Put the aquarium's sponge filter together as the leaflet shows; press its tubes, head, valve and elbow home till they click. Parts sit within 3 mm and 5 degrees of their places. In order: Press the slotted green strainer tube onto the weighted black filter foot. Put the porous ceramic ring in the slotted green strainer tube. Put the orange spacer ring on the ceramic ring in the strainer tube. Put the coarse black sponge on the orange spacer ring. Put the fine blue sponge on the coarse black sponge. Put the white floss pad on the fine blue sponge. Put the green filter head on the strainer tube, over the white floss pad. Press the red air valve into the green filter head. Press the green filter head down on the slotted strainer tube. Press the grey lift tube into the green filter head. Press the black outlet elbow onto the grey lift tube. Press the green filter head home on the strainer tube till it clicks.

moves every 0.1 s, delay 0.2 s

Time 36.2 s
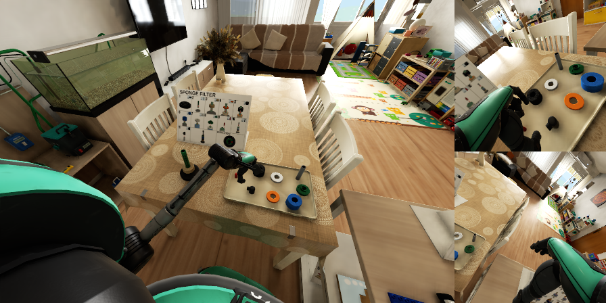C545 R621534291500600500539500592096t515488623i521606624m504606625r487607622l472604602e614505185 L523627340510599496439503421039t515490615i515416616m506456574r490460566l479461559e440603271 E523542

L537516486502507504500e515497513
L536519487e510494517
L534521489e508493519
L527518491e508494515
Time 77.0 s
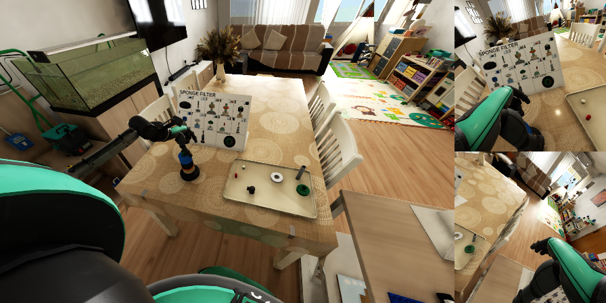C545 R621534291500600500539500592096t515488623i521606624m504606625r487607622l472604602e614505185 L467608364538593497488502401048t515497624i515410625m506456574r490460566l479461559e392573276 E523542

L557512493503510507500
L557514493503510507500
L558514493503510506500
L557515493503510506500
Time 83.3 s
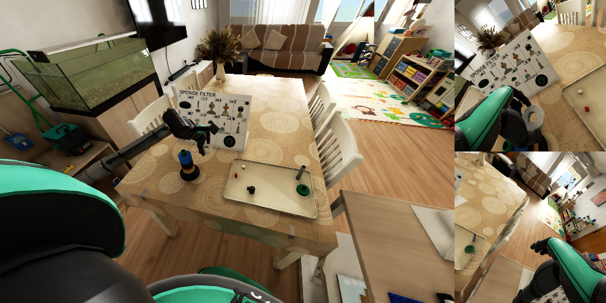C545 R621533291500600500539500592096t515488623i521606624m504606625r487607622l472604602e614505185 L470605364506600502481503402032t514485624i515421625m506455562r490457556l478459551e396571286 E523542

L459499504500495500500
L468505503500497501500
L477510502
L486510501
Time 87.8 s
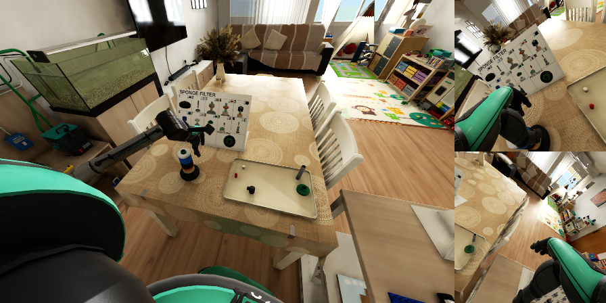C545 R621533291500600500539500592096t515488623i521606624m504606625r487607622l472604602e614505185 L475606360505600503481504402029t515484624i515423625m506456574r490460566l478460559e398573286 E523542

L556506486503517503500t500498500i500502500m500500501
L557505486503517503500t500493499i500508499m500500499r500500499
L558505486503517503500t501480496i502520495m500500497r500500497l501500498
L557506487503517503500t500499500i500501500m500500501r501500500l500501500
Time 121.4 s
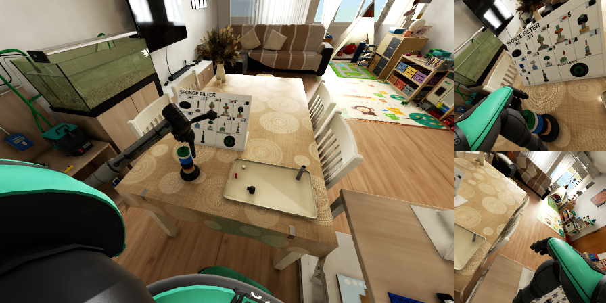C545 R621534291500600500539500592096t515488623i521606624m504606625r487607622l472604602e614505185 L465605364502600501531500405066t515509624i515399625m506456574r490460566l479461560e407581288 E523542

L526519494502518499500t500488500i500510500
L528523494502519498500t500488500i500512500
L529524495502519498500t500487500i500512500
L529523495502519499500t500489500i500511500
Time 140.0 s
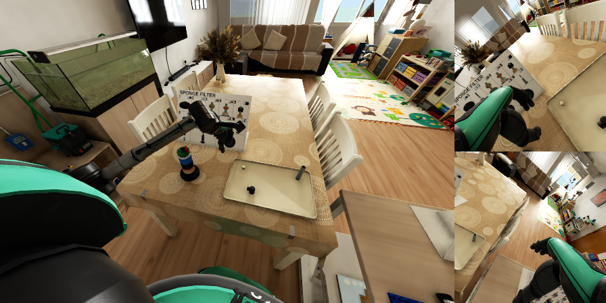C545 R621534291500600500539500592096t515488623i521606624m504606625r487607622l472604602e614505185 L502603361503600501461502408042t515482624i523425625m506425625r490460566l479461560e418578300 E523542

L554510495501504500500
L554509495502505500500
L555509495502505499500
L556508496501505499500
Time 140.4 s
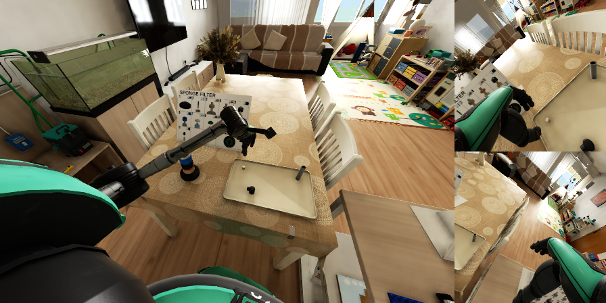C545 R621534291500600500539500592096t515488623i521606624m504606625r487607622l472604602e614505185 L523607359502600502455502410042t515482624i523425625m506425625r490460566l479461560e436582304 E523542

L555508496501504499500e544498506
L554508497502505500500
L554510497502506500500
L554511497502506499500
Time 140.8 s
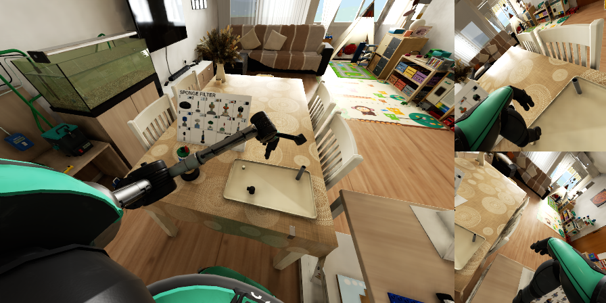C545 R621534291500600500539500592096t515488623i521606624m504606625r487607622l472604602e614505185 L546610358502600503450504414042t515482624i523425625m506425625r490460566l479461560e454581306 E523542

L551513496501504499500
L548514496501503499500
L544516496
L539517497e536484494
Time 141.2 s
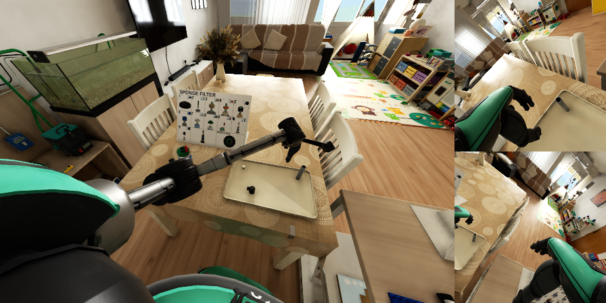C545 R621533291500600500539500592096t515488623i521606624m504606625r487607622l472604602e614505185 L567615356502600504444505417042t515482624i523425625m506425625r490460566l479461560e472578305 E523542

L529515498e526482498
L518512500e517485500
L508507500e508493500
Le502498501
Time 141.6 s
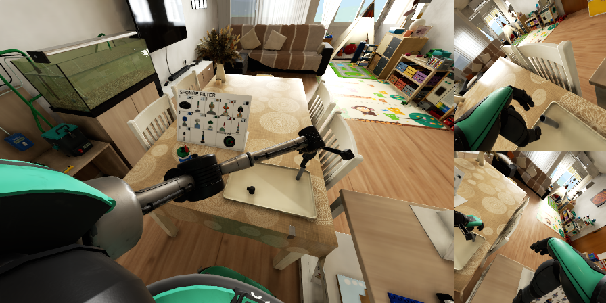C545 R621534291500600500539500592096t515488623i521606624m504606625r487607622l472604602e614505185 L580621355502600505443505418042t515482624i523425625m506425625r490460566l479461560e484571303 E523542

hold
hold
hold
hold
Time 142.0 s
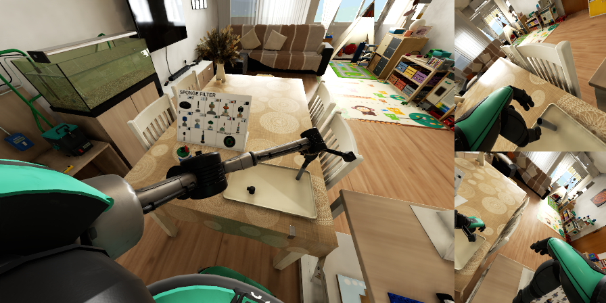C545 R621534291500600500539500592096t515488623i521606624m504606625r487607622l472604602e614505185 L580621355503600505444505418042t515482624i523425625m506425625r490460566l479461560e485571303 E523542

hold
L499505498
L499510497e499501500
L500517497e500499501
L500520499e502497501
L500519499e502498500
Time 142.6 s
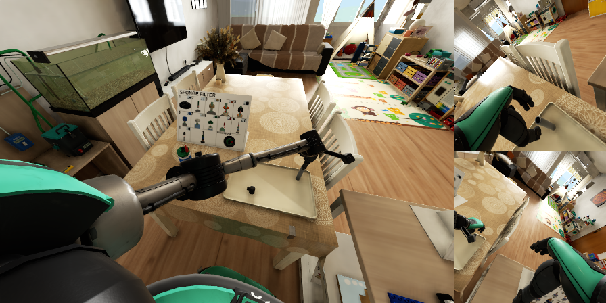C545 R621534291500600500539500592096t515488623i521606624m504606625r487607622l472604602e614505185 L580623354503600504444505418042t515482624i523425625m506425625r490460566l479461560e484571303 E523542

L499513499t500497500i500502500m500503500e501498501
L500507499t500491500i500507500m500508500e501497502
Lt500488500i500511500m500512500
L500500500t500489500i500511500m500512500
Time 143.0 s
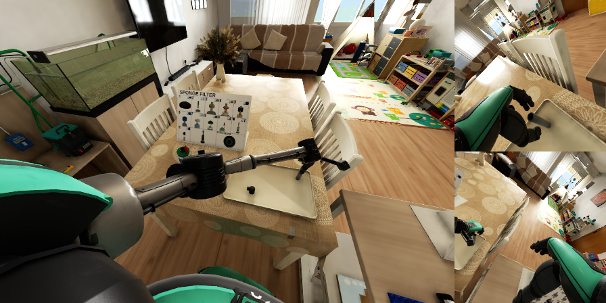C545 R621534291500600500539500592096t515488623i521606624m504606625r487607622l472604602e614505185 L580631354503600505444505418038t515480624i523426625m506427625r490460566l479461560e485570303 E523542

Lt500490500i500511500
Lt500497500i500504500m500506500
Lt500503500i500504500m500501500
Lt500496498i500501499m500503498r500500499l500500499
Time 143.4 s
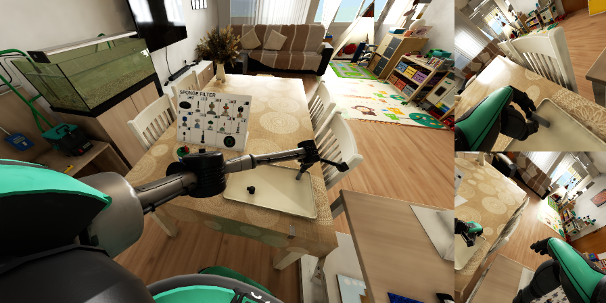C545 R621534291500600500539500592096t515488623i521606624m504606625r487607622l472604602e614505185 L580631354503600505444506418013t515468625i524439625m506439626r490460566l479461560e485570304 E523542

Lt501489497i499503499m500504498r500500497l500500497
Lt501486496i499503499m500505498l501500497
Li499505499r500500497
Li499506498m500506497r500500497l501499497
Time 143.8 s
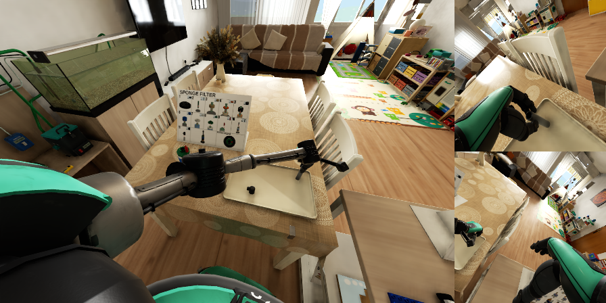C545 R621534291500600500539500592096t515488623i521606624m504606625r487607622l472604602e614505185 L580631354503600504444505418012t516467624i523440625m506440625r490460564l478461558e485570304 E523542

L500496500m500507497r500500497
L500489500t500488497i499506498r500500497l500500498e498491507
L500481500t500488496r500500497l500500498e496489510
L499474500t500487496l500500498e494492509
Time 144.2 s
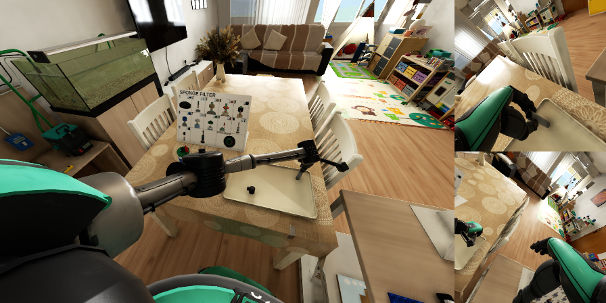C545 R621534291500600500539500592096t515488623i521606624m504606625r487607622l472604602e614505185 L580630354503600504444505418011t516467624i523441625m507441625r490460561l479460555e484569304 E523542

L499465499t501487496r500499498l500499498e494493509
L500453501e495487511
L499446501e495482513
L494445500r499499499l500499499
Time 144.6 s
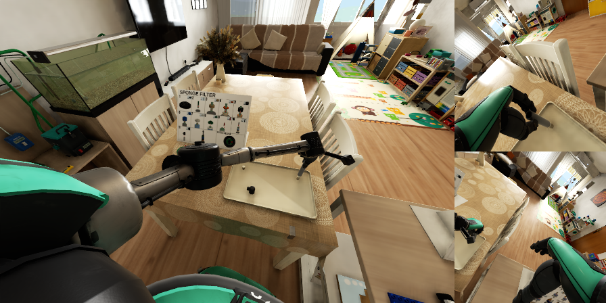C545 R621534291500600500539500592096t515488623i521606624m504606625r487607622l472604602e614505185 L580619354503600505444506418011t515467624i523441625m507440625r491459558l479459552e482565309 E523542

L482452501499498501500
L465464503499495500500
L452475504499493500500r500499499
L445483503500492500500
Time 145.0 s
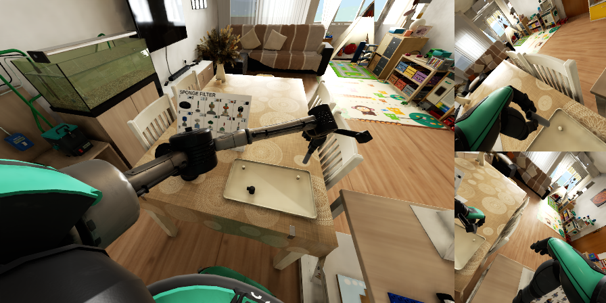C545 R621534291500600500539500592096t515488623i521606624m504606625r487607622l472604602e614505185 L575598354503600505445505417011t515467624i523441625m507440625r490458557l478458551e475560314 E523542

L443486503500492501500e453502510
L442488503499492501500e452500507
L443487504499492501500e453498504
L442488505499492501500e454499501
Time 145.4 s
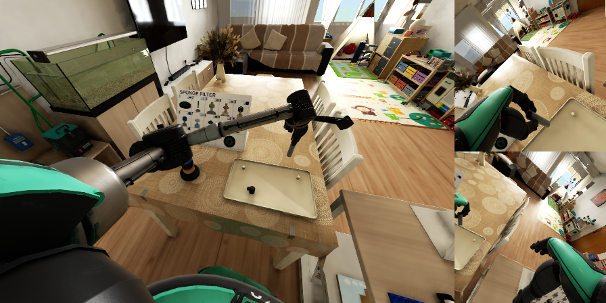C545 R621534291500600500539500592096t515488623i521606624m504606625r487607622l472604602e614505185 L554591355503600506454506411011t515467624i523441625m507440625r490458556l478458551e456561319 E523542

L442489506499492501500e453498499
L442490506499492501500e453496496
L442490505499492501500
L443490503499492501500
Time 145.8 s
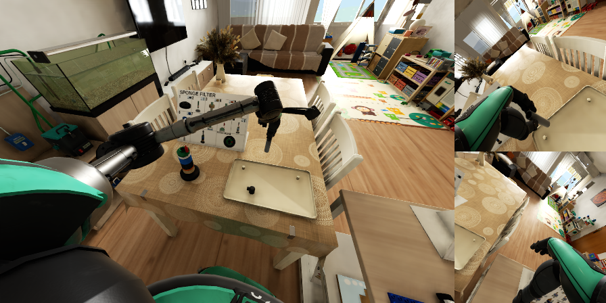C545 R621534291500600500539500592096t515488623i521606624m504606625r487607622l472604602e614505185 L531586358503600506464506407011t515467624i523441625m507440625r490458556l478458551e437560318 E523542

L444492503499492500500
L444493503499492500500
L443494504499492500500
L443493505500492501500e456482480
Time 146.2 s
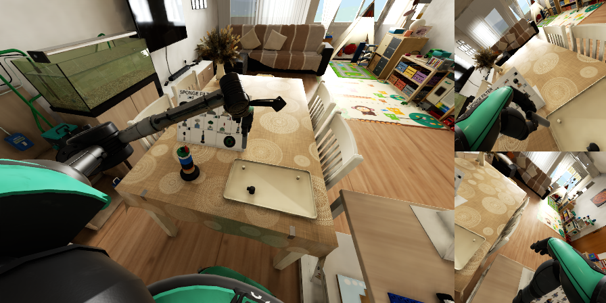C545 R621534291500600500539500592096t515488623i521606624m504606625r487607622l472604602e614505185 L509582359502600505475506403011t515467624i523441625m507440625r490458556l478458551e418558313 E523542

L443493505500492501500e457478477
L443493505500492501500
L442494505499492500500
L441494505499492500500
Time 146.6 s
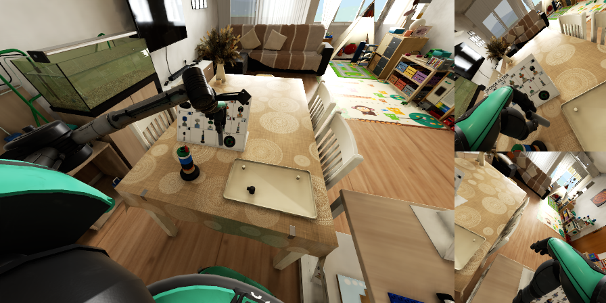C545 R621534291500600500539500592096t515488623i521606624m504606625r487607622l472604602e614505185 L486579361501600506485506401011t515467624i523441625m507440625r490458556l478458551e400549304 E523542

L444496504500492500500
L450502504500492501500
L459511503500493501500
L468519503
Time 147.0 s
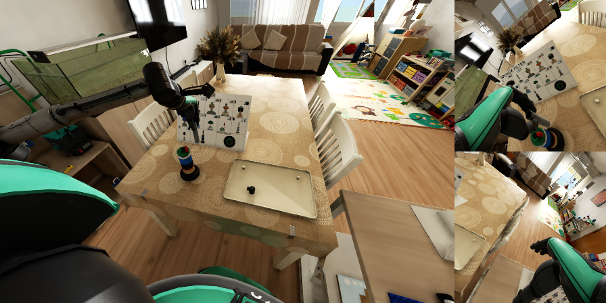C545 R621534291500600500539500592096t515488623i521606624m504606625r487607622l472604602e614505185 L463578363501600506496506400011t515467624i523441625m507440625r490458556l478458551e387537290 E523542

L478522503
L486521502
L493515501
hold
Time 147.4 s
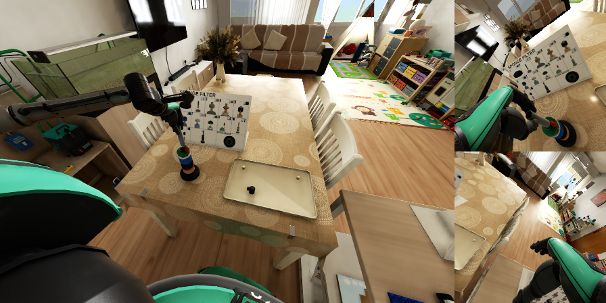C545 R621534291500600500539500592096t515488623i521606624m504606625r487607622l472604602e614505185 L451585364500600505501505400011t515467624i523441625m507440625r490458556l478458551e383531284 E523542

hold
L500499500
hold
hold
hold
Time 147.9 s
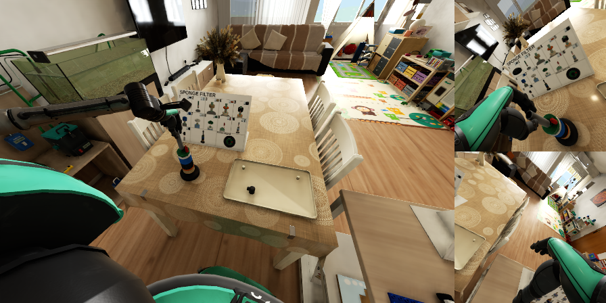C545 R621534291500600500539500592096t515488623i521606624m504606625r487607622l472604602e614505185 L450588364500600506501506400011t515467624i523441625m507440625r490458556l478458551e383531284 E523542

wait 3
Re500500500 L500500500e500504500
Le500504500
hold
hold
Le499502500
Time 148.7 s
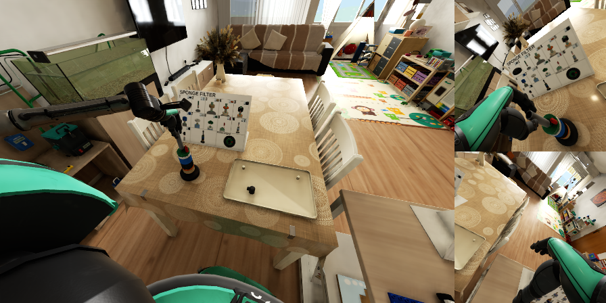C545 R621534291500600500539500592096t515488623i521606624m504606625r487607622l472604602e614505185 L450587364500600506501506400011t515467624i523441625m507440625r490458556l478458551e383532284 E523542

hold
Re501501500 Le500506499
hold
L501499501500500499500
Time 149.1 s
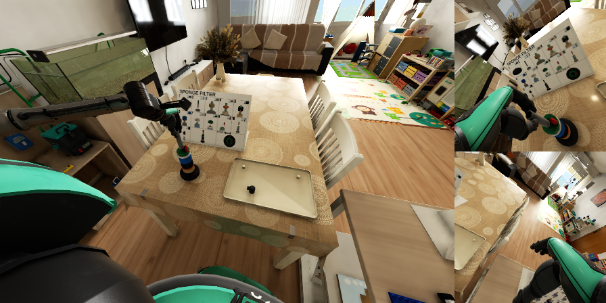C545 R621533291500600500539500592096t515488623i521606624m504606625r487607622l472604602e614505185 L450587364500600506501506400011t515467624i523441625m507440625r490458556l478458551e383532283 E523542

L500501500
hold
Le500501500
Le501501501
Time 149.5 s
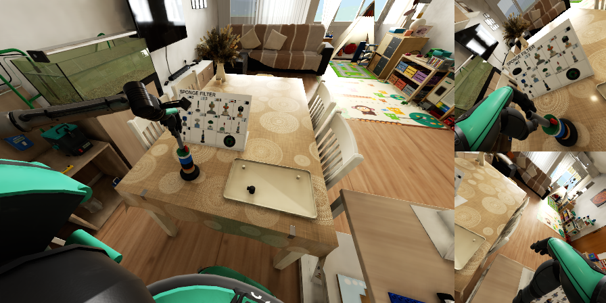C545 R621533291500600500539500592096t515488623i521606624m504606625r487607622l472604602e614505185 L450587364500600505501505400011t515467624i523441625m507440625r490458556l478458551e383533284 E523542

Le501500501
Le500499500
Le501500500
Le501501501
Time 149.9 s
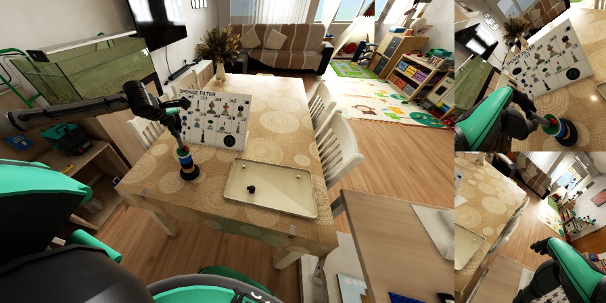C545 R621533291500600500539500592096t515488623i521606624m504606625r487607622l472604602e614505185 L450587364500600505501505400011t515467624i523441625m507440625r490458556l478458551e383533283 E523542

Le501500500
Le500500500
Le500500500
Le501500501
Le501500501
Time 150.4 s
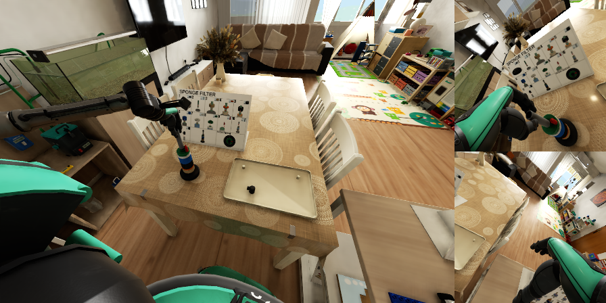C545 R621533291500600500539500592096t515488623i521606624m504606625r487607622l472604602e614505185 L450587364500600505501505400011t515467624i523441625m507440625r490458556l478458551e383533283 E523542

Le501500501
Le501500501
Le500500500
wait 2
L500501501501500500500
L499504502
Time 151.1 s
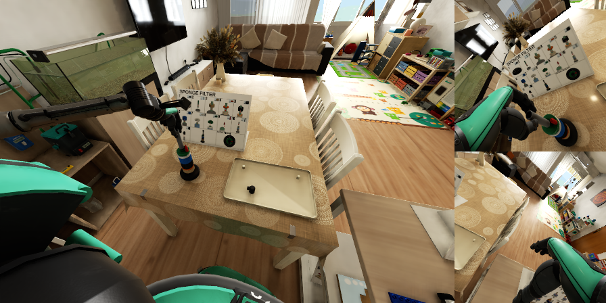C545 R621533291500600500539500592096t515488623i521606624m504606625r487607622l472604602e614505185 L450587364500600505501505400011t515467624i523441625m507440625r490458556l478458551e383533283 E523542

hold
hold
hold
hold
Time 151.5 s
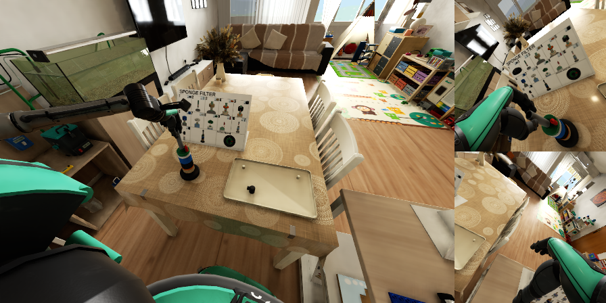C545 R621533291500600500539500592096t515488623i521606624m504606625r487607622l472604602e614505185 L450588365500600506501506400011t515467624i523441625m507440625r490458556l478458551e383533284 E523542

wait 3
L501500500
L501500501
L501502502
L500504501
L500505500
L499505500
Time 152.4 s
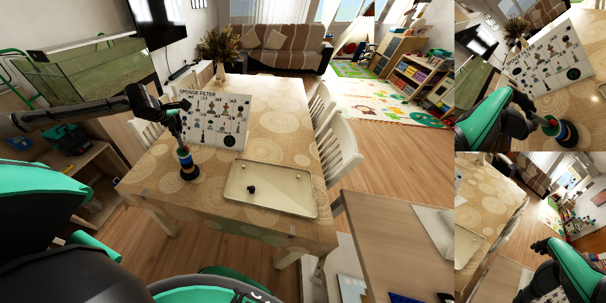C545 R621533291500600500539500592096t515488623i521606624m504606625r487607622l472604602e614505185 L450589365500600506501506400011t515467624i523441625m507440625r490458556l478458551e383533284 E523542

L499504500501500500500
L499505500
L499504500
hold
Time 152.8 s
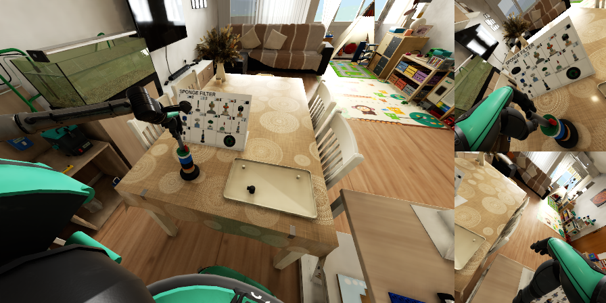C545 R621533291500600500539500592096t515488623i521606624m504606625r487607622l472604602e614505185 L450591365500600507501507400011t515467624i523441625m507440625r490458556l478458551e383533284 E523542

L500499500
hold
hold
hold
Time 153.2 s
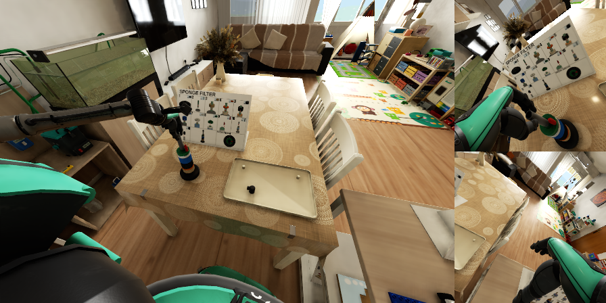C545 R621533291500600500539500592096t515488623i521606624m504606625r487607622l472604602e614505185 L450591365500600507501507400011t515467624i523441625m507440625r490458556l478458551e383533284 E523542

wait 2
Lt501493498i500503499m499504498
Lt500499500i500501500m500501500
Lt500501500i500499500m500499500
Lt500501500i500498500m501498500
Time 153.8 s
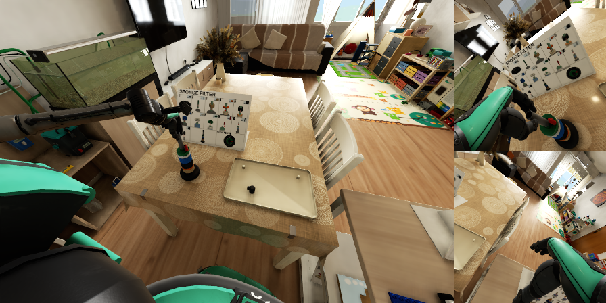C545 R621533291500600500539500592096t515488623i521606624m504606625r487607622l472604602e614505185 L450591365500600507501507400011t516467624i524440625m506440625r490458556l478458551e383533284 E523542

Lt500502500i500498500m500498500
Lt500502500i500497500m500497500
Lt500508500i500492500m500492500r500502502l500501501
Lt500512500i500488500m500487500r500502506l500501503
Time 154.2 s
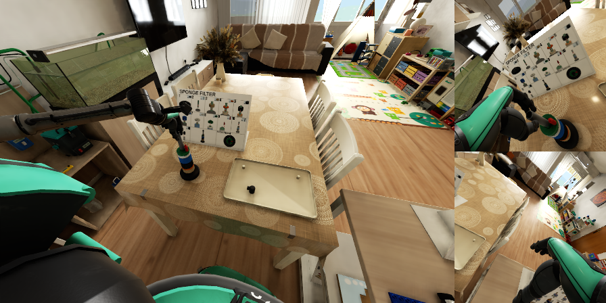C545 R621533291500600500539500592096t515488623i521606624m504606625r487607622l472604602e614505185 L450591365500600507501507400016t515469624i524438625m507438626r490458556l478458551e383533284 E523542

Li500490500l500501503
Ll501502506
Lr500500502l501501504
Lr500500502l501501504
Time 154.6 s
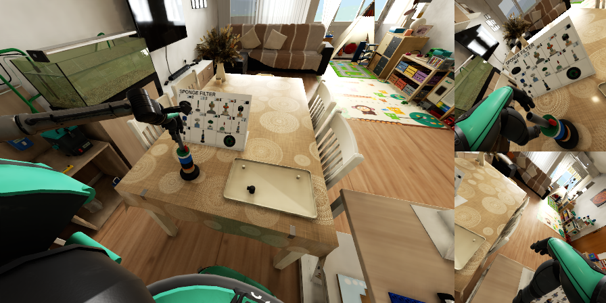C545 R621533291500600500539500592096t515488623i521606624m504606625r487607622l472604602e614505185 L450591365500600507501507400040t515481624i524426625m507425626r490460562l478460554e383533284 E523542

Lr500500502l500500502
Lr500500502
L500496500r500500502
L500489500
L500481500
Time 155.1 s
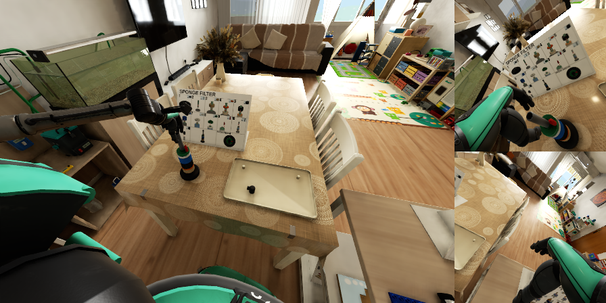C545 R621533291500600500539500592096t515488623i521606624m504606625r487607622l472604602e614505185 L450591365500600507501507400042t515482624i524425625m507424626r490460565l478461559e383533284 E523542

L499476500
L499479500
L499488500
L500496500
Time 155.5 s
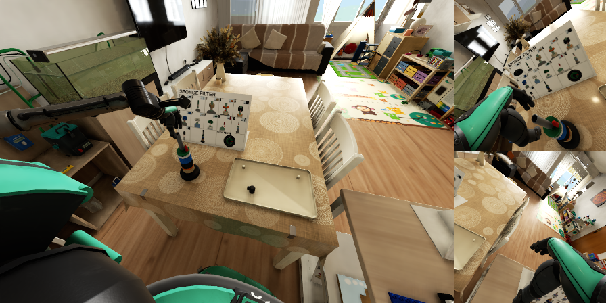C545 R621533291500600500539500592096t515488623i521606624m504606625r487607622l472604602e614505185 L449583365500600507501507400042t515482624i524425625m507424626r490460566l478461559e383532283 E523542

hold
hold
hold
Li500498500m500501499
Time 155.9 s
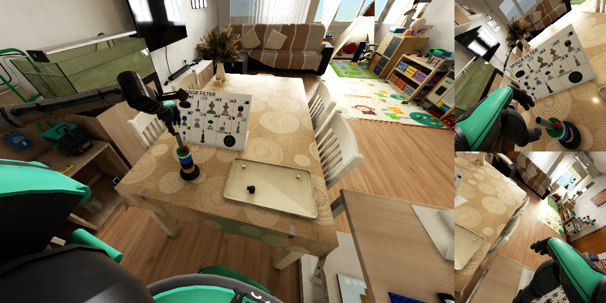C545 R621533291500600500539500592096t515488623i521606624m504606625r487607622l472604602e614505185 L449582365500600507501507400042t515482624i524425625m507424626r490460566l478461559e383532283 E523542

Lt500506501i499491502m499508497
Lt500517501i496481501m498525479
Lt500523500i494479500m499528464
Lt500522498i494482498m501519459
Lt500514497i495489497m501507476
